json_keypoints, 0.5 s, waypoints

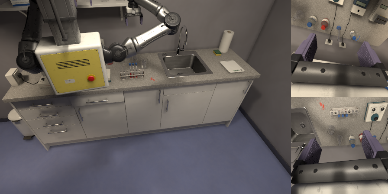R 336 -400 1459, 0 0 -100, 0 100 0, 94. L 542 -73 1554, 0 0 -100, 0 100 0, 94. Base. Camera -876 -164 1864, 71 -19 -68, -26 -97 0
{"right": {"points": [335.3, -399.7, 1579.0, 335.7, -456.6, 1458.9, 335.5, -342.6, 1459.0]}, "left": {"points": [541.5, -73.0, 1674.3, 541.5, -15.9, 1554.4, 541.5, -129.9, 1554.2]}, "base": [0.0, 0.0, 0.000]}

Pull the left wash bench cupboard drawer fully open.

{"right": {"points": [335.3, -399.9, 1579.1, 335.4, -457.0, 1459.2, 335.3, -343.0, 1459.1]}, "left": {"points": [541.2, -73.1, 1674.1, 541.2, -16.2, 1554.1, 541.2, -130.2, 1554.1]}, "base": [3.2, 29.8, -0.086]}
